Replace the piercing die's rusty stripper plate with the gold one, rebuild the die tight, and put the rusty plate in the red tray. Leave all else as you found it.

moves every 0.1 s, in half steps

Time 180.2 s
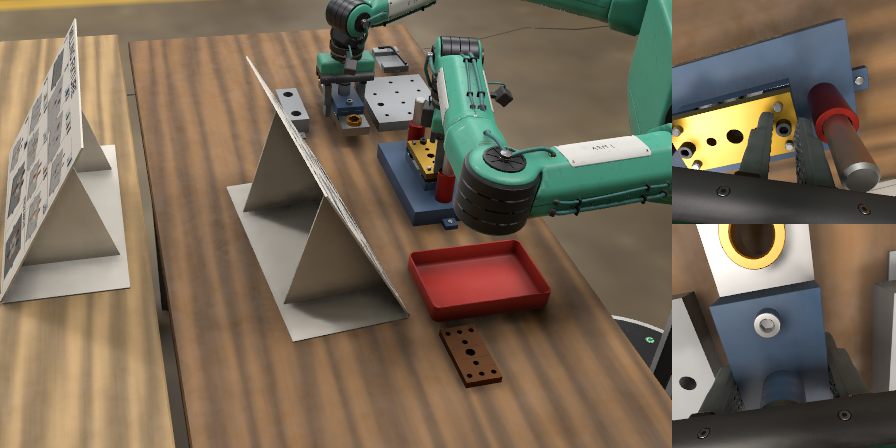C537 R519736653500600500403500475056e595673710 L562722586500600500481500402018e567667493

L502492500
L502476500
L504454498
L504428498
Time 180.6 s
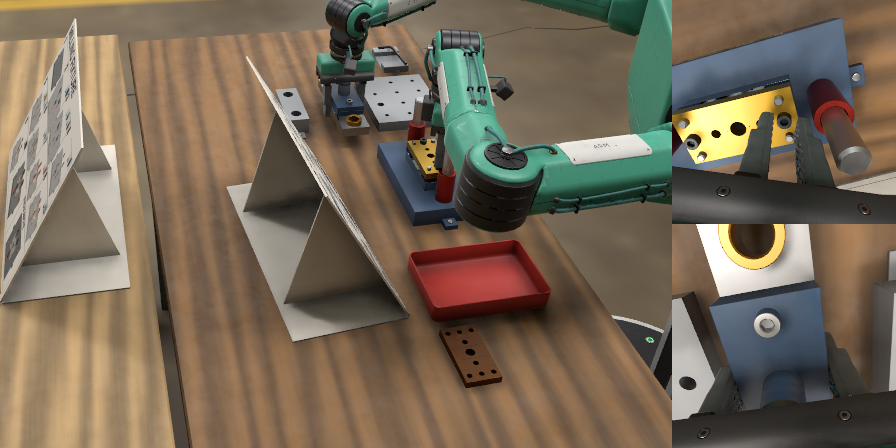C537 R519736653500600500403500475056e595673710 L562717586500600500481500402018e567665493

L505414494500500500540
L511426471500508500540
L520452444500518500540
L527476410498526500529
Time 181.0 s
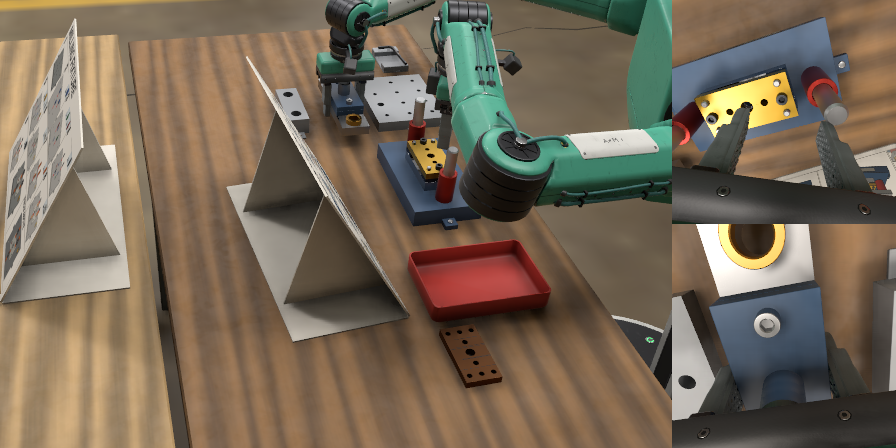C537 R519736654500600499403500475056e595673710 L562704584499600503474503403065e570660489

L535486379492528499500
L526502386494530499500
L513512397496532500500
L507516400498532500500
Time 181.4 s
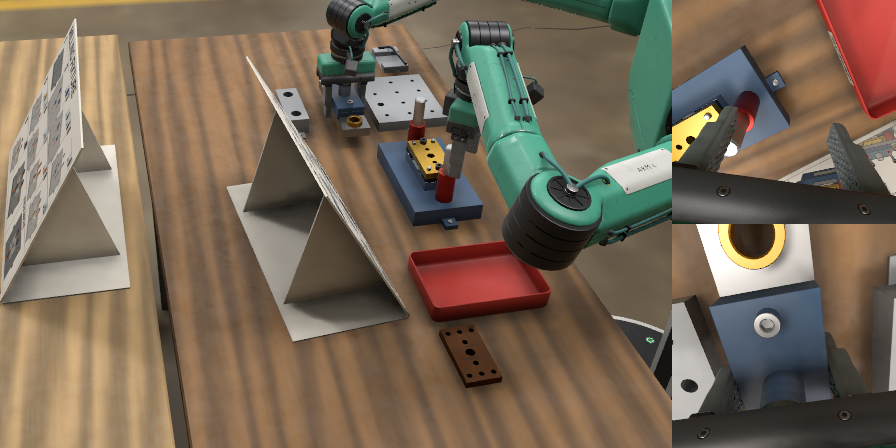C537 R519736652500600500403500475056e595673710 L567704562500600501457501410076e582664469

L505518398498532500500
L503520396498532500500
L503520396498532500500e584518428
Re495496493 L503518398498534500500e585514436
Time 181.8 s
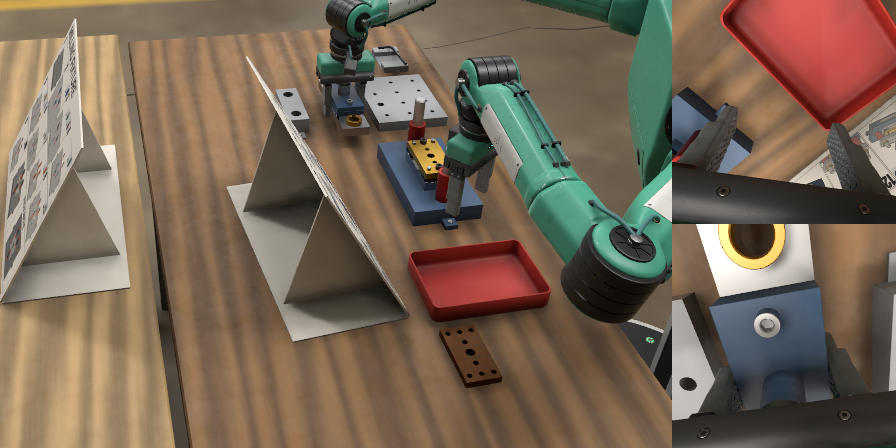C537 R519736653500600500403500475056e595673710 L567709538500600501435501424076e599669452

L502516400498534502500e586514443
L501518398498532502500e586516451
L503518398498532500500e585514457
L503518398498532500500e584510463
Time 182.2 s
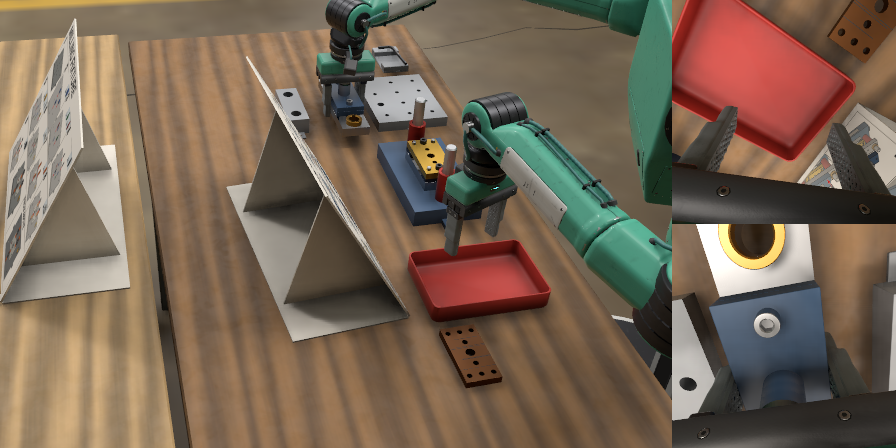C537 R519736653500600500403500475056e595673710 L567713517500600500419500442076e619671441

L502518400498532500500
L501518398498532500500
L500518400500532500500
L502520408500530502500
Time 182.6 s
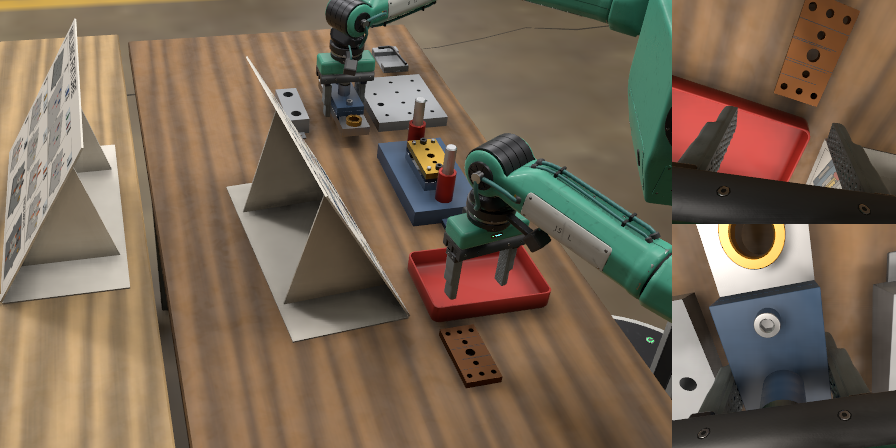C537 R519736653500600500403500475056e595673710 L567717496501600501407501462076e637673435

L504522424498526502500
L503526454498516502500
L504530482
L502520498
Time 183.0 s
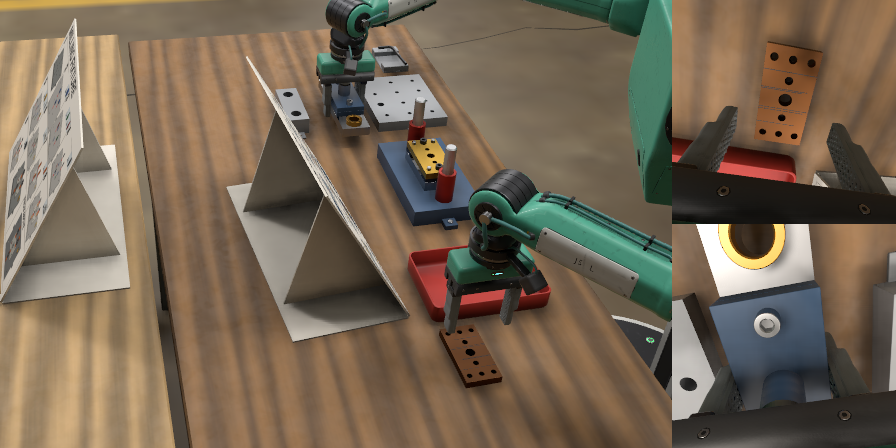C537 R519736653500600500403500475056e595673710 L567723485500600500403500474076e645673433

L504506502
L504496502500500500500
L504496500
hold
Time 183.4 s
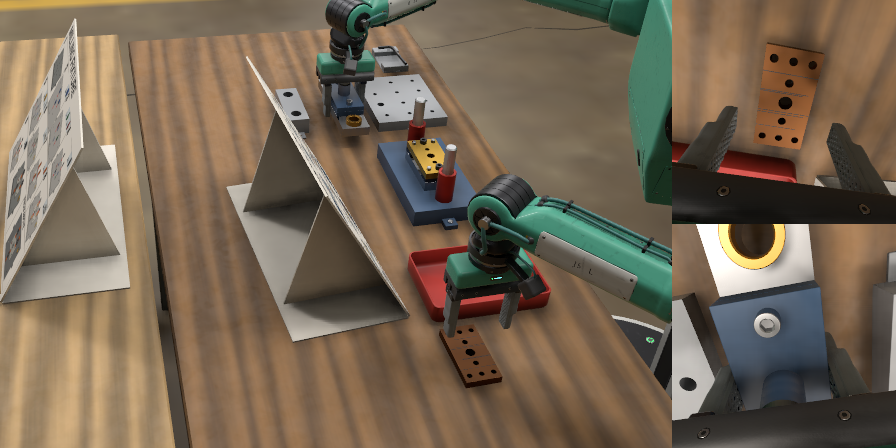C537 R519736652500600500403500475056e594673710 L567725485500600500403500474076e645673433

hold
hold
L504496502
L504496504
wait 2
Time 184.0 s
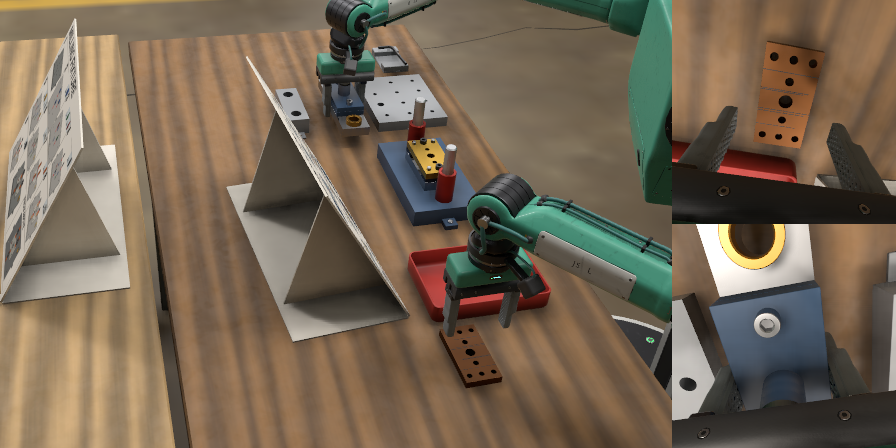C537 R519736652500600500403500475056e594673710 L566725485500600500403500474076e644673433

hold
R504470500 L504516500500500500503
R504458500 L504536500
R502444500 L502544498500500502495
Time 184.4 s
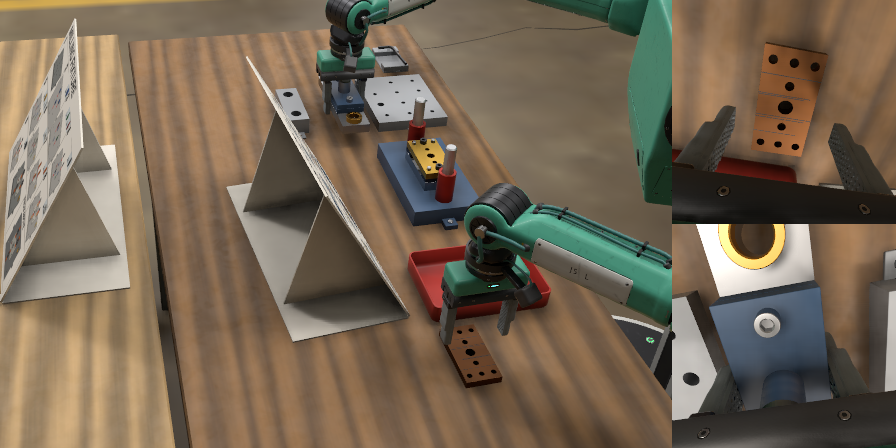C537 R519734653500600500403500475056e595672710 L566730485500600500403500474079e644673433

R504434500 L504540498
R504426500 L504532500
R504424500 L504526500500500500500
R504430500 L502522500
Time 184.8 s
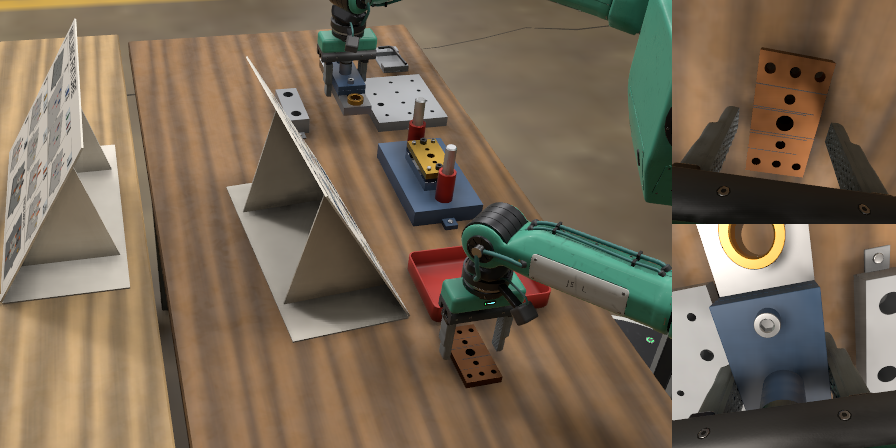C537 R519723653500600500403500475056e595668710 L566737485500600500403500474074e644673433

R504442498e497476492 L504520500
R504460500e495486491 L504512500
Re497492494
hold
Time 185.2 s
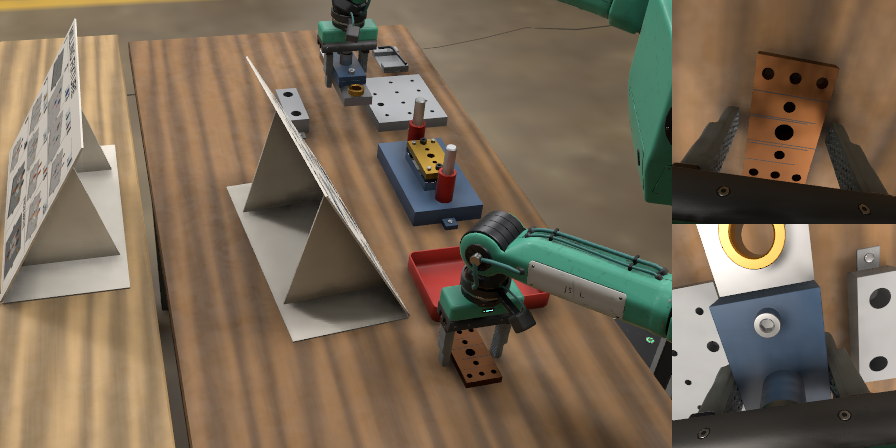C537 R519719653500600500403500475056e595665710 L566740485500600500403500474074e644673434

L504496502500500500460
L504496502500500500460
L504496500500500502460
L504496500500500502460
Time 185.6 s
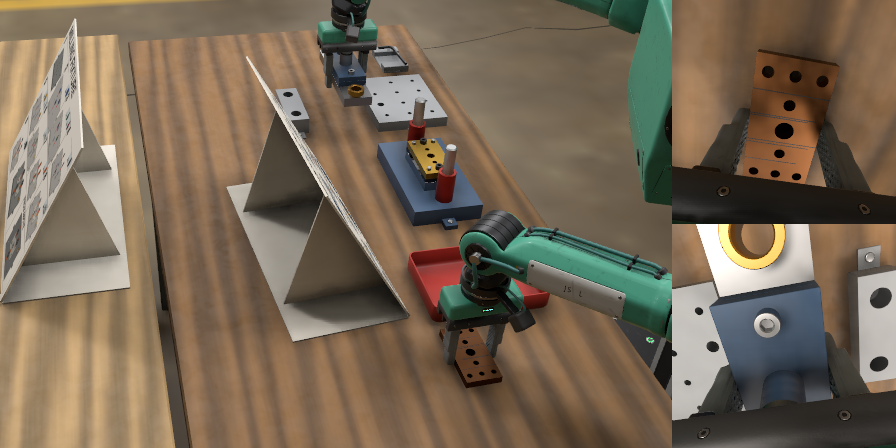C537 R519719653500600500403500475056e595665710 L566740485500600500403500474056e644673434

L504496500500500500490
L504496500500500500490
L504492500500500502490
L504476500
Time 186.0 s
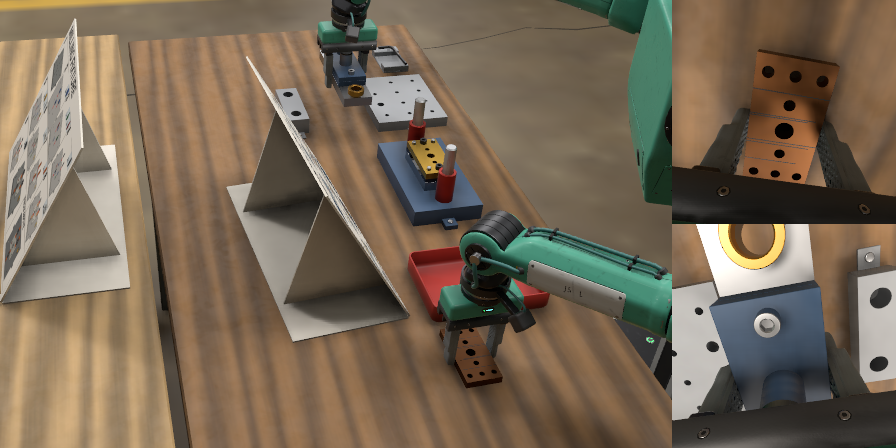C537 R519719653500600500403500475056e595665710 L566739485500600500403500474056e644673434

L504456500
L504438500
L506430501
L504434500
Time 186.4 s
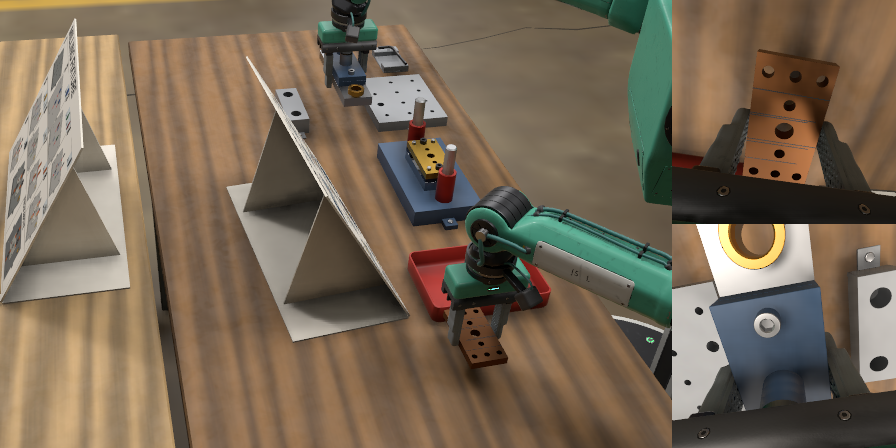C537 R519719653500600500403500475056e595665710 L566728485500600500403500474056e645673433

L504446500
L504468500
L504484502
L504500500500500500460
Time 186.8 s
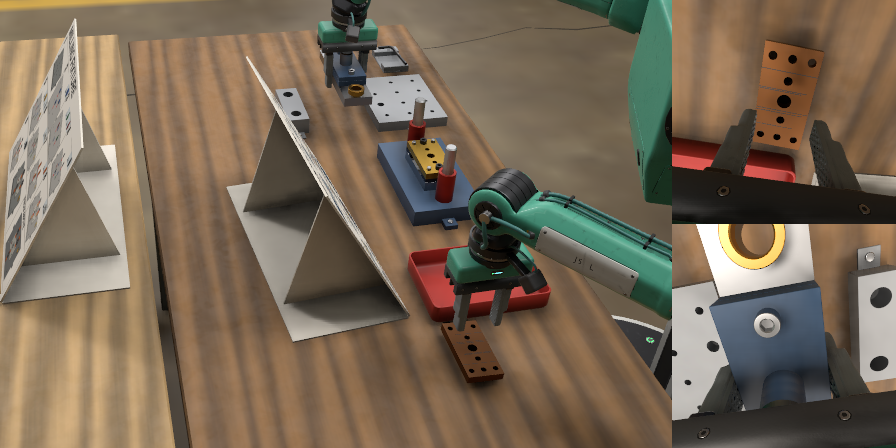C537 R519719653500600500403500475056e595665710 L566722485500600500403500474046e645673433

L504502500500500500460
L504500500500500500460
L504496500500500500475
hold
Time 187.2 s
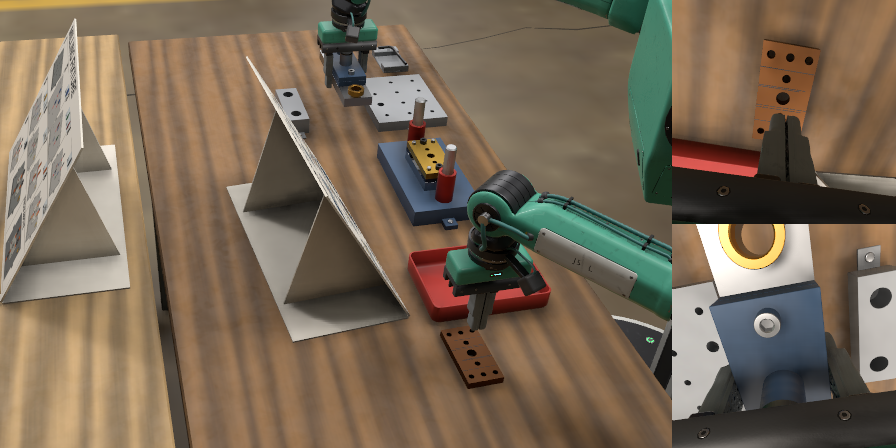C537 R519719653500600500403500475056e595665710 L566723485500600500403500474000e644673433

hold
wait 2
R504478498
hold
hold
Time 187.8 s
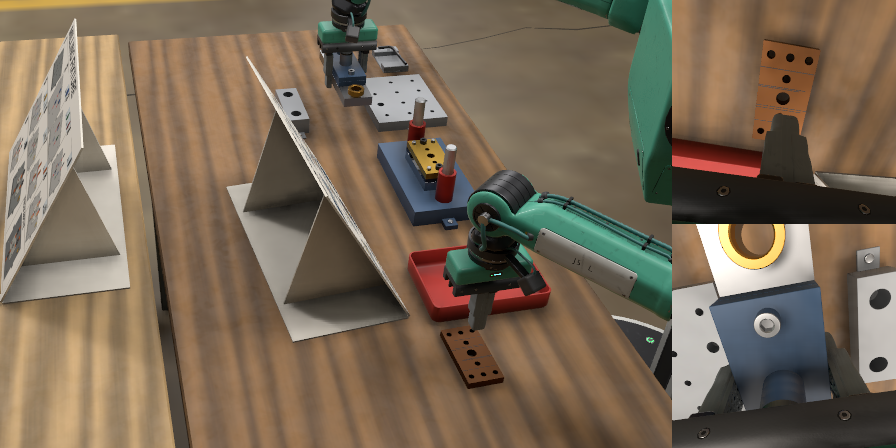C537 R519719652500600500403500475056e595665709 L566723485500600500403500474000e644673433

hold
L504502502500500500540
L504508502500500500540
L504506500500500500540
L504500500500500502540
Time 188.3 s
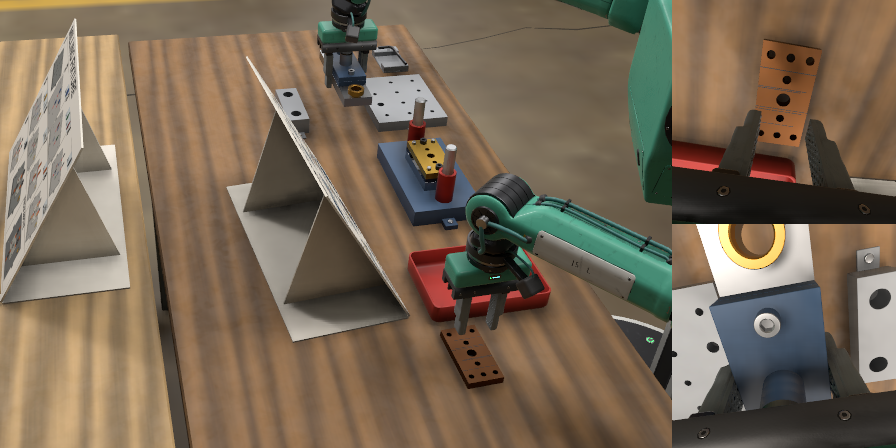C537 R519719652500600500403500475056e595665709 L566725485501600500403501474046e644673433

R506478501 L504496500500500502530
hold
hold
hold
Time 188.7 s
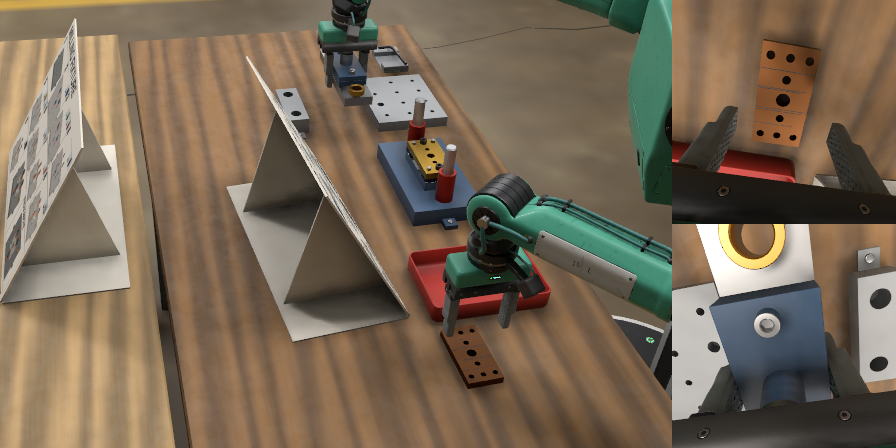C537 R519719652500600500403500475056e595665710 L566724485500600500403500474076e644673433

L506516501
L506536499
R504480500 L506546499500498500503
L506540499
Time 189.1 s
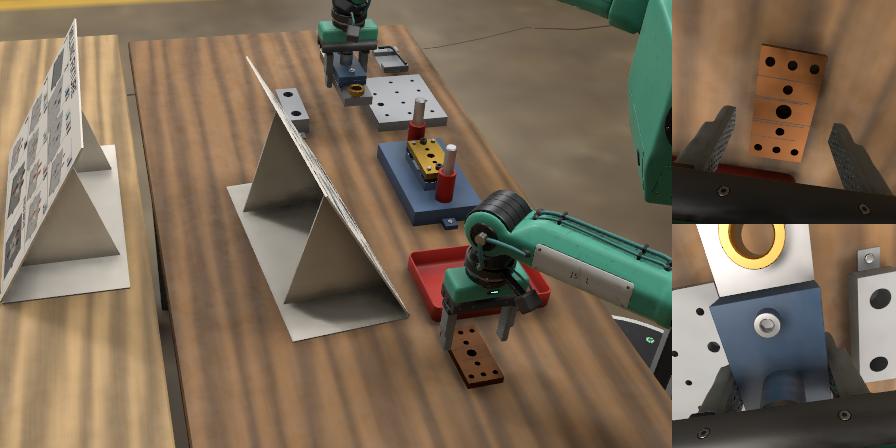C537 R519719652500600500403500475056e595665710 L566731485500600500404500473079e645673433

L506532501500500500495
L506526501
L504522500
L504520500
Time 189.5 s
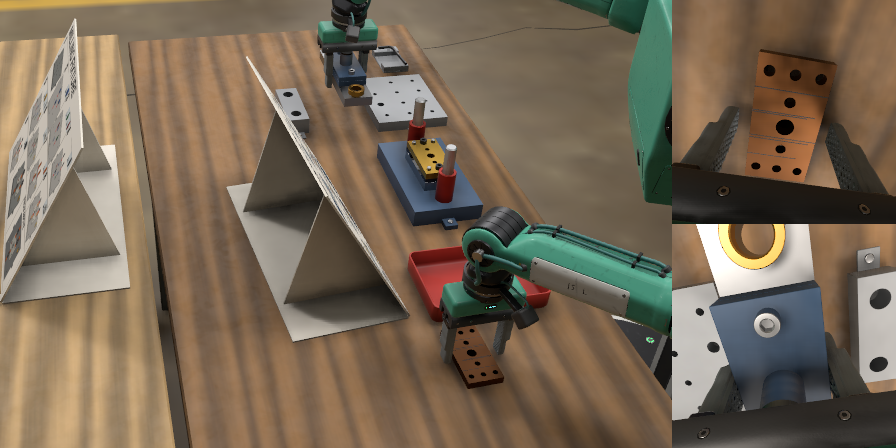C537 R519719652500600500403500475056e595665709 L567738484500600500404500473074e645673433

L504510500
L504502500
hold
L504498500500500502460
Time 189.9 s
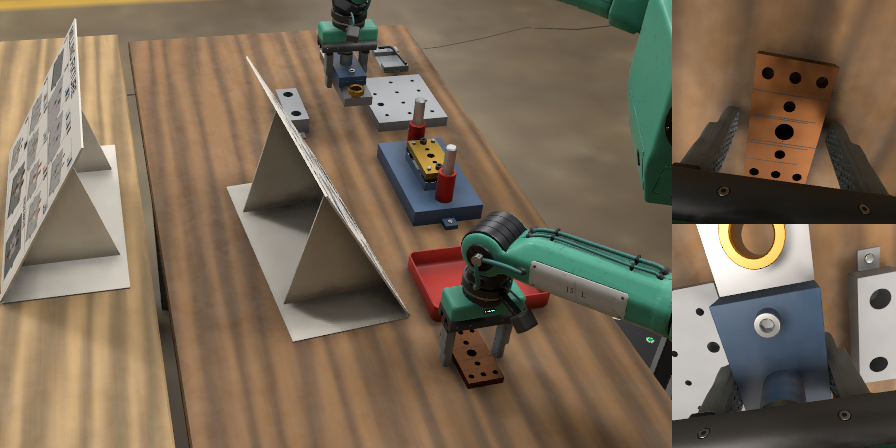C537 R519719652500600500403500475056e595665709 L567740484500600500404500473073e644673433

L504496500500500502460
L504496500500500500460
L504496500500500500490
L504496502500500500490
L504496502500498500490
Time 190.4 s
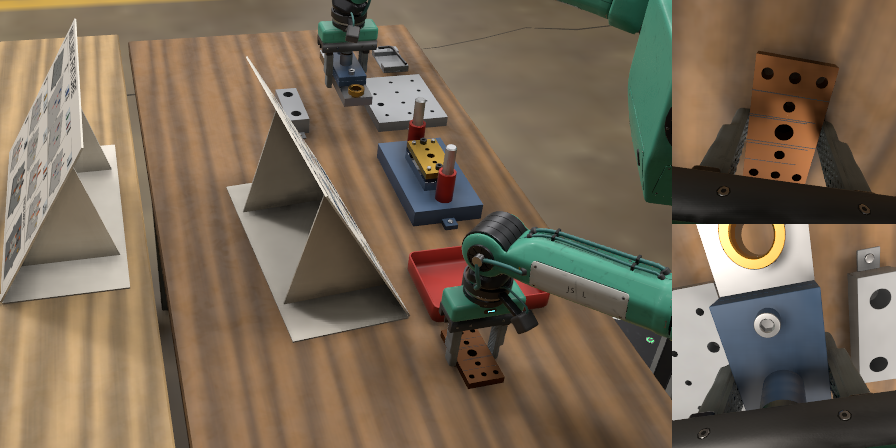C537 R519719652500600500403500475056e595665709 L567740484500600500404500473056e645673433

L504484500
L504466500500500500500
L504446500
L504430500
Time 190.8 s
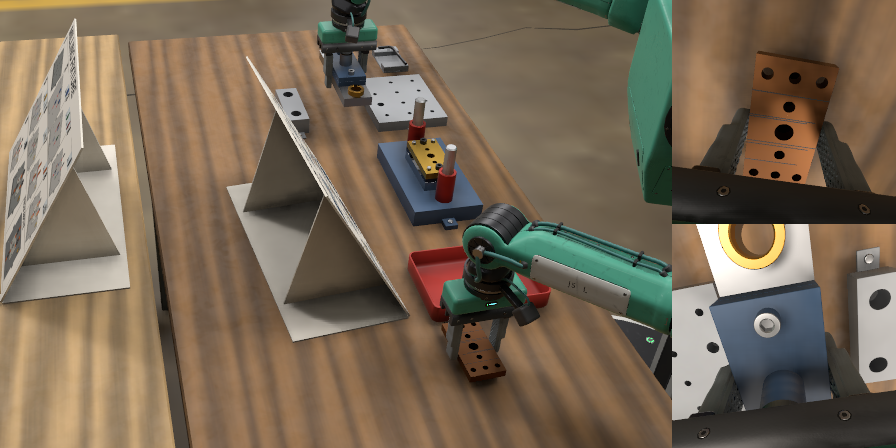C537 R519719652500600500403500475056e595665710 L567735484500600500404500473056e645673433

L504430500
L504440500
L504458500
L504476500
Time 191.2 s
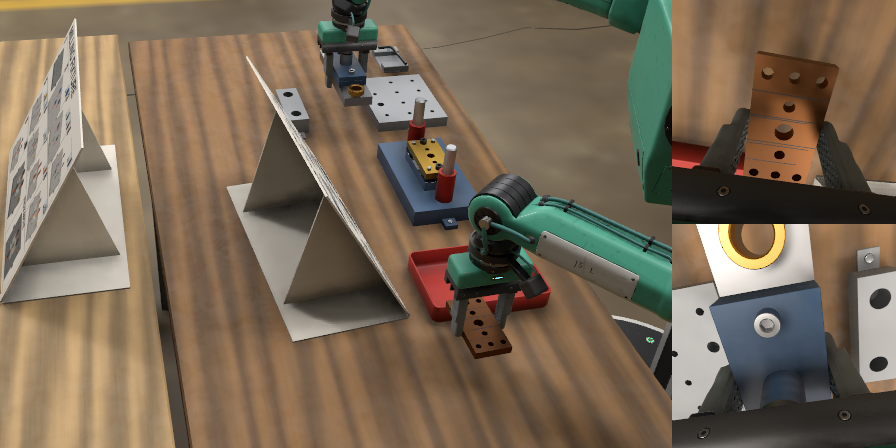C537 R519719652500600500403500475056e595665710 L567724484500600500404500473056e645672433

hold
hold
R513472487 L501492512500486502500
R523466474 L496490524500472502500
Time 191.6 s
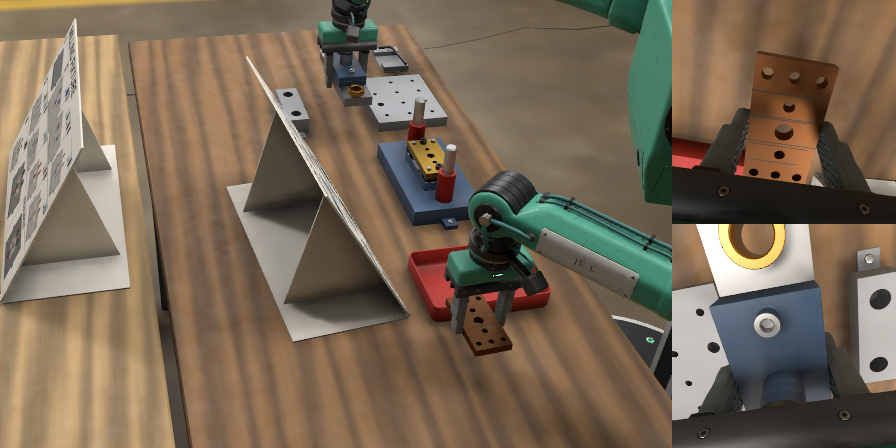C537 R519718652500600500403500475056e595665709 L566723485500600500405500470056e645672433

R533458455 L492490537500458500500
R538452446 L489488545500448500500
R545446432 L487488551502440500500
R550444427 L487486551502438502500
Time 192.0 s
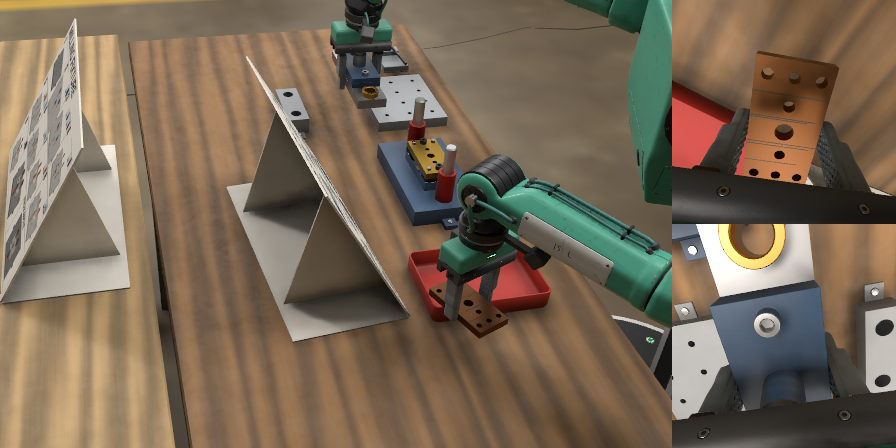C537 R526713641500600500403500475056e594662707 L563722494500600500422500438056e636673435

R552444421 L487486551500438500500
R552444423 L486486553500438500500
R552442423 L484488555502436500500
R552442423 L486488553502436502500
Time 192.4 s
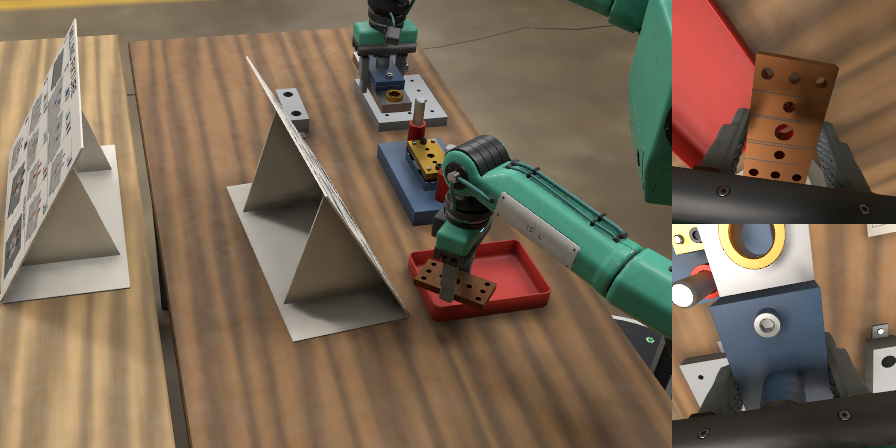C537 R536705624500600500403500475056e591657701 L559721504500600500457500410056e625675438

R554446423 L486486553500438502500e441504524
R558452426 L486486553500438500500e441502526
R560466428 L487486551500440500500e445498524
R561476432 L489488547502446500500
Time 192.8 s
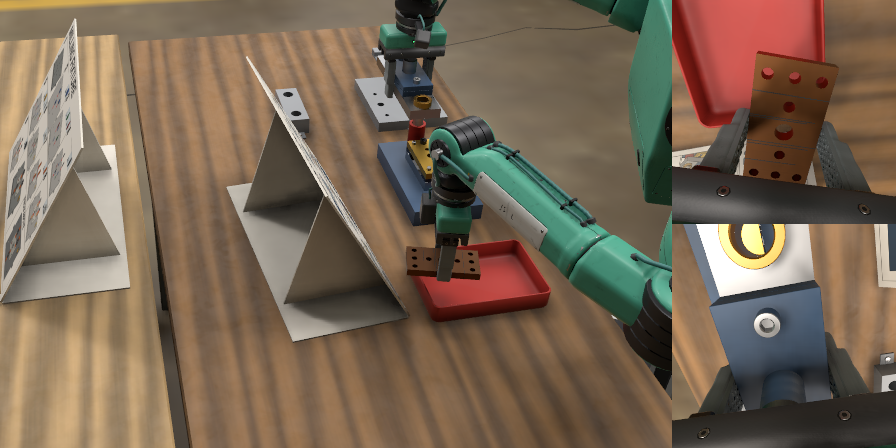C537 R548699608500600500403500475056e588653693 L556719515500600500501500400056e614675443

R560486442 L492488537502458502500
R553488453 L495490526500470502500
R542490464 L501492514500482500500
R529488475 L503492506500494500500
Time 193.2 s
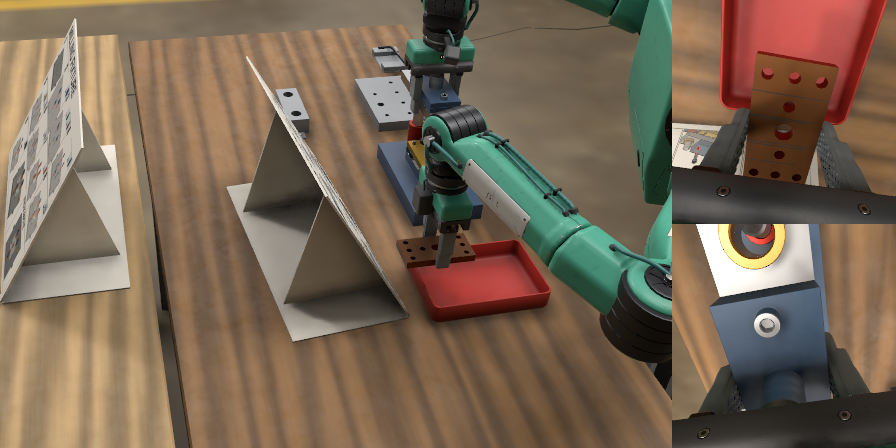C537 R558700598500600500403500475056e586652687 L554719520500600500524500403056e608676446

R517484490
R508482499
hold
hold
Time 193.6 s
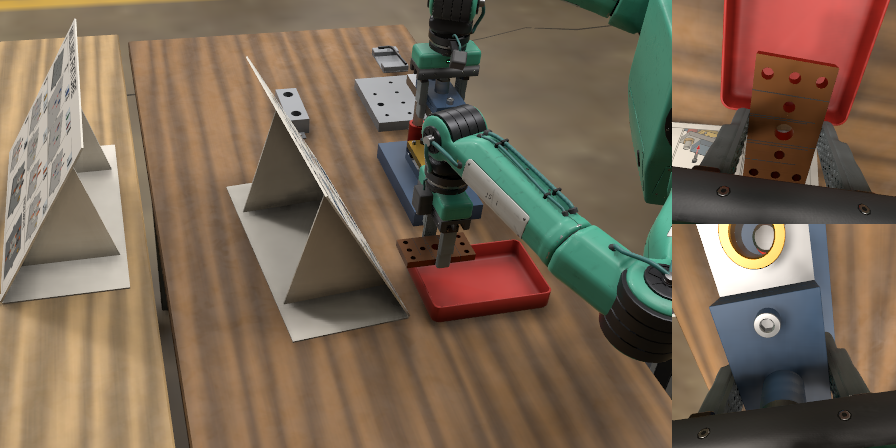C537 R560701596500600500403500475056e586653686 L554719521500600500524500403056e608676446

hold
hold
R504494502
R502506504500498500500e498510502
R502512504e498512502
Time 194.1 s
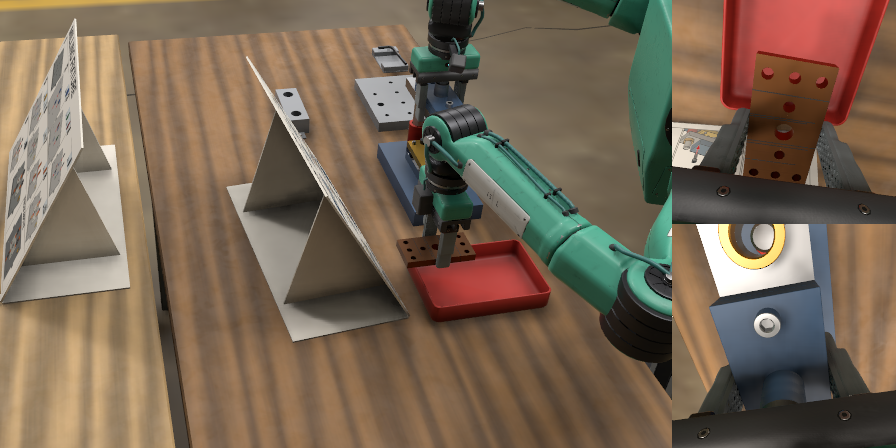C537 R560703596500600500403500475056e586654687 L554719520500600500524500403056e608676446

R502510504e498512502
R506512503e498512500
R506514501e498512500
R504520500e498516502
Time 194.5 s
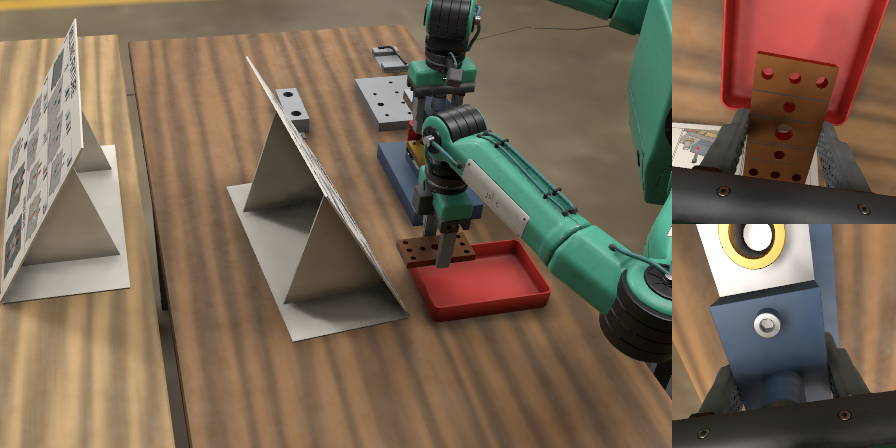C537 R559709596500600500403500474056e585658687 L554719520500600500524500403056e608676446

R504524502e496516498
R504518502e498516502
R504508502e498508498
R506502503e498508498
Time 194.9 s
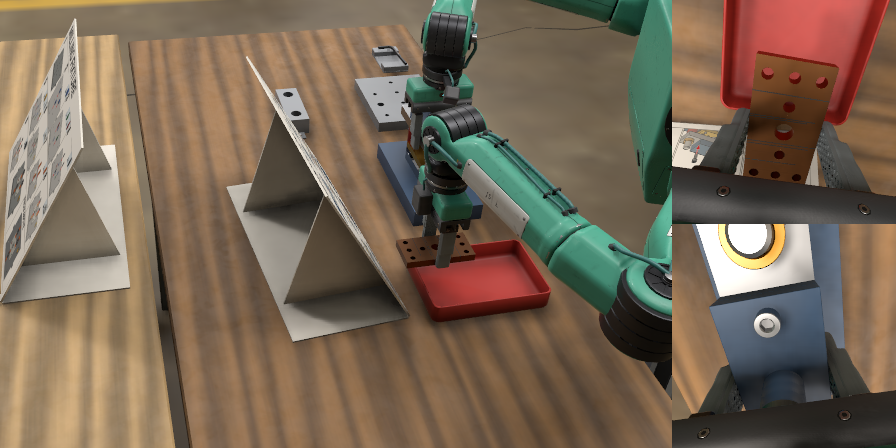C537 R559718596500600500403500474056e585662687 L554719520500600500524500403056e608676446

R506500503e498502496
R504498502e498502496
R504498502500500500500e498504496 L502494502500498500500
Re498502496
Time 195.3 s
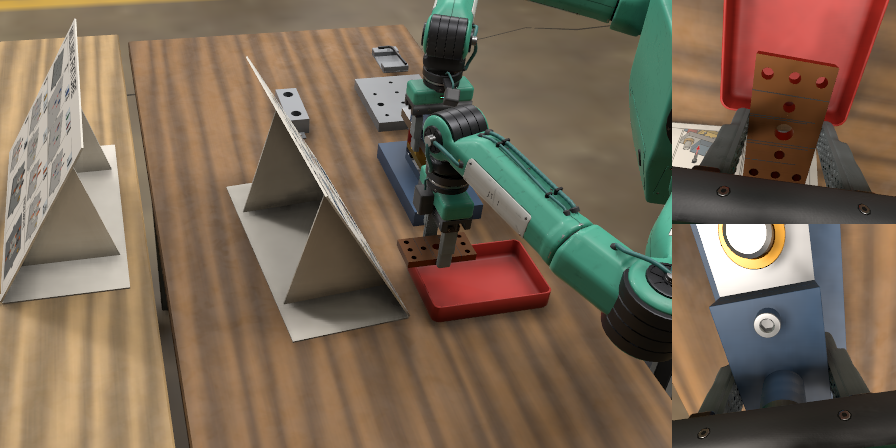C537 R559719596500600499403500474056e585663688 L554718520500600500524500403056e608675446

Re499496494
hold
hold
R502490504
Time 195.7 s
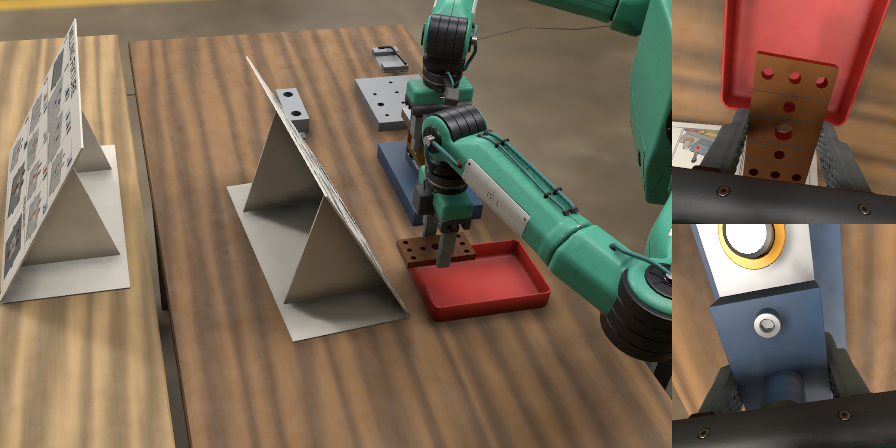C537 R559719596500600499403500474056e585662688 L554719520500600500525500403056e608676446

R498486504
R498484500
R502484498
R506484499
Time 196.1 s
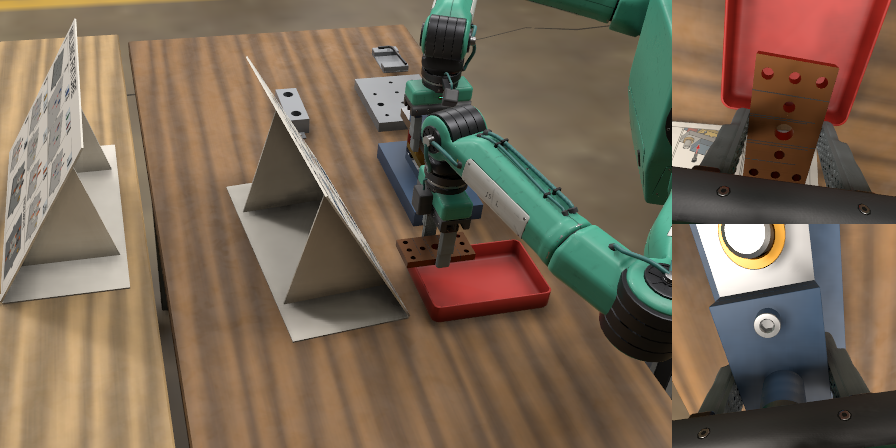C537 R559719596501600500403501474056e584662687 L554719521500600500525500403056e608676446

R508484499
R510484501
R510484503
R505480507
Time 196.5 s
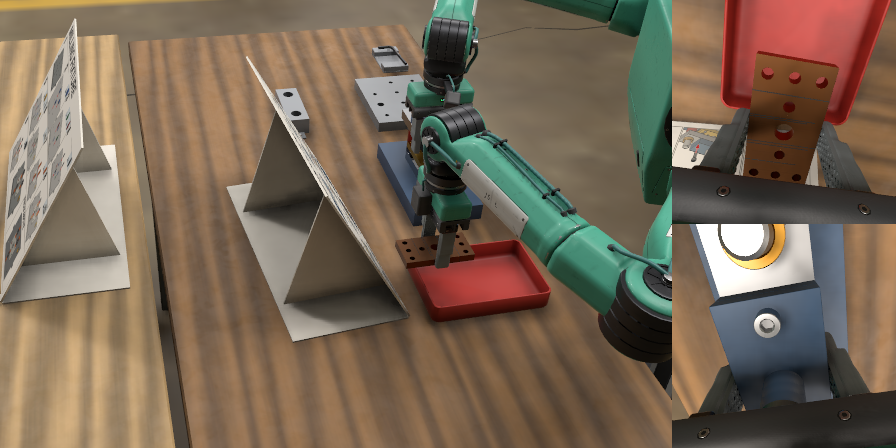C537 R560719596500600500403500474056e585662687 L553719520500600500525500403056e608676446

R505476509
R503476506
R499476506
R498476504
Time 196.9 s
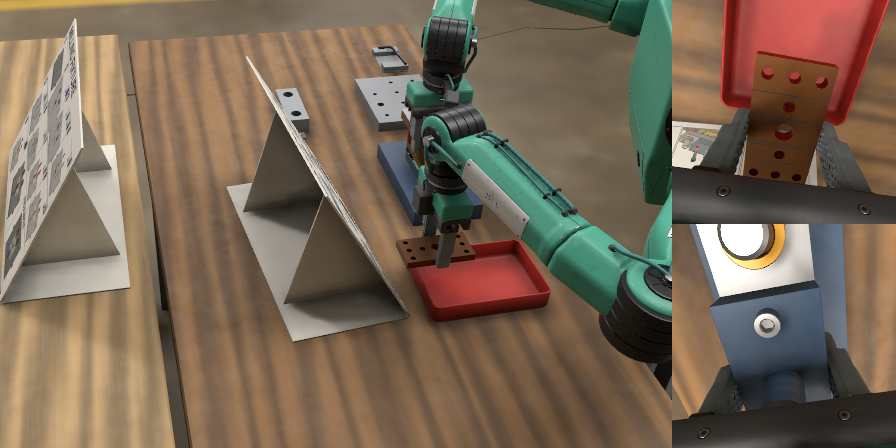C537 R559719596500600500403500474056e585662688 L554719520500600500525500403056e608676446

R498478502
R502482502
R504486500
R506486503
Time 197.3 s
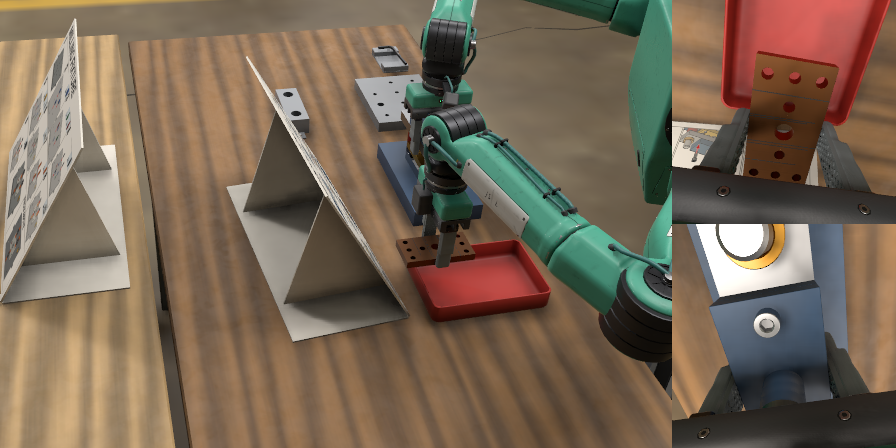C537 R559720596500600500403500474055e585663687 L554719521500600500525500403056e608676446

hold
hold
hold
R504496502500500500516 L523504506
R504492502 L547516511
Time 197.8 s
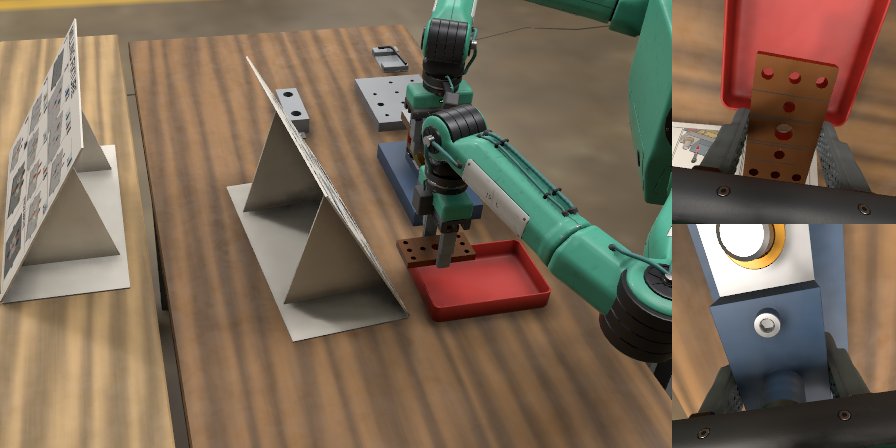C537 R559720596500600500403500474060e585663687 L555719521500600500525500403056e609676446

R504474502 L569528515
R502454502 L577536518
R502430502 L569548515
R504412502e507450495 L551554513
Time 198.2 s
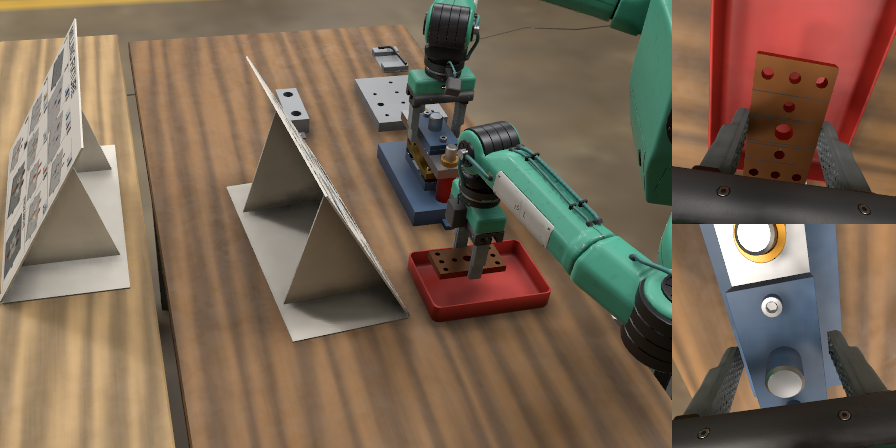C537 R560711596500600500403500474072e585658687 L569728524500600500525500403056e614678443

R502400500 L527548507
R502402500 L512538503
R504420502 L502526502
R504442502 L500518502500500500516
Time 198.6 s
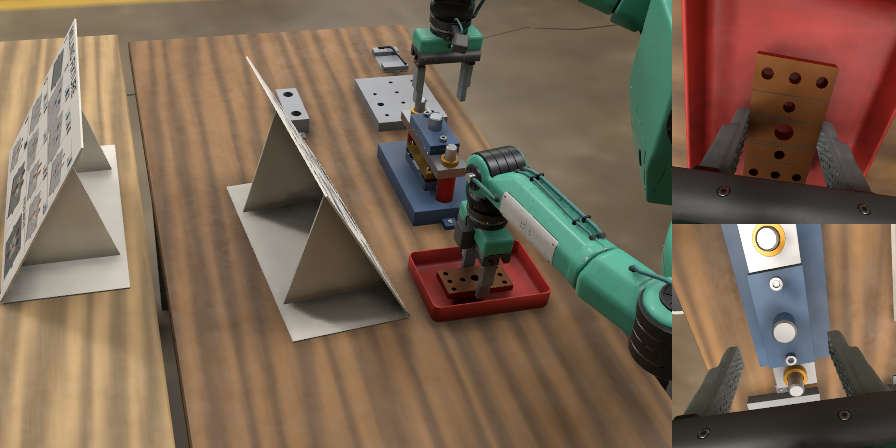C537 R560692596500600500403500474072e587648686 L572738525500600500525500403056e615680443

R504468502 L502508502
hold
L502500500
L502496500
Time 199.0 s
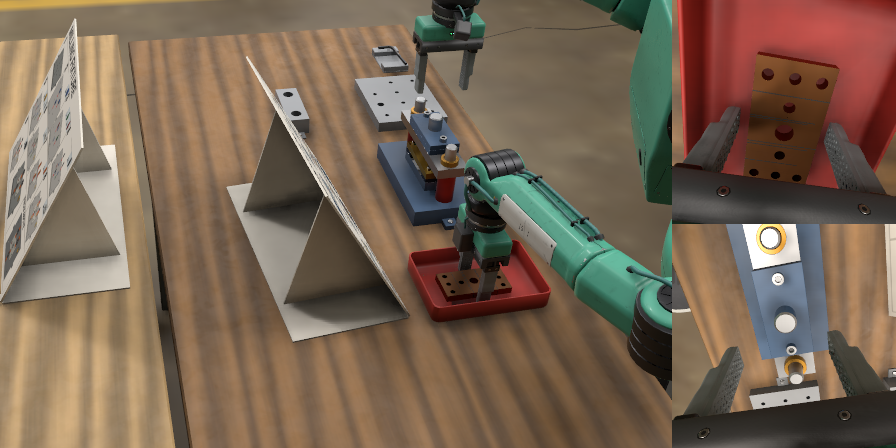C537 R560689596500600500403500474072e587646685 L572739525500600500525500403072e615680443

L502476500
L502452500
L502424502
L504406502
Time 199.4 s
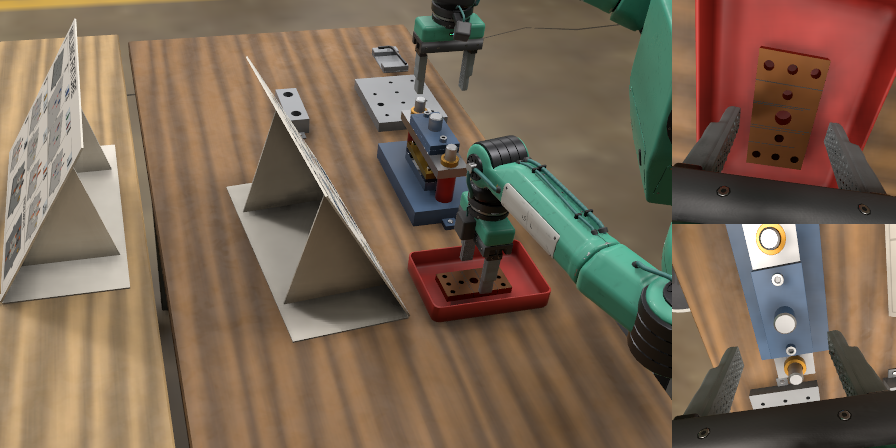C537 R560689596500600500403500474072e587646685 L572730524500600500525500403072e615678443

L502396502
L502400500
L502418500e485478507
Re500500498 L504440502e487480507
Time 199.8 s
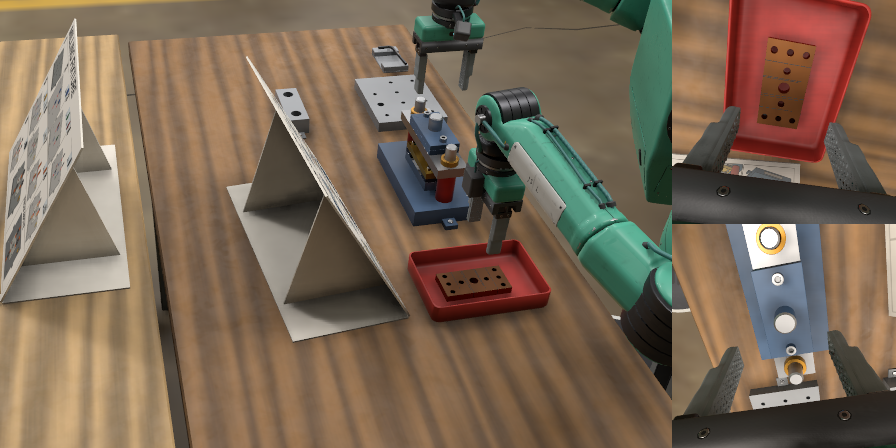C537 R560689596500600500403500474072e587646685 L572711524500600500525500403072e613674443

L504466502
hold
hold
hold
